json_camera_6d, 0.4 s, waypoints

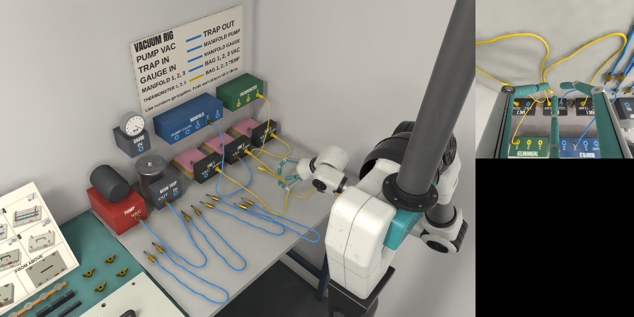R 167 72 1540, -45 22 87, -89 -6 -45, 26, tips 0 -20 199, 17 10 200, -17 9 199. Base. Camera 1101, 0 -77 -64
{"arm": {"position": [0.167, 0.072, 1.540], "rotation": [0.043, 0.973, -0.226, -0.892, -0.064, -0.448], "gripper": 0.026, "thumb": [0.000, -0.020, 0.199], "index": [0.017, 0.010, 0.200], "middle": [-0.017, 0.009, 0.199]}, "base": [0.000, 0.000, 0.000]}

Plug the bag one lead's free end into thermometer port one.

{"arm": {"position": [0.128, 0.042, 1.583], "rotation": [-0.047, 0.981, -0.186, -0.900, -0.123, -0.419], "gripper": 0.026, "thumb": [0.000, -0.019, 0.199], "index": [0.017, 0.010, 0.200], "middle": [-0.016, 0.009, 0.199]}, "base": [0.000, 0.000, 0.000]}
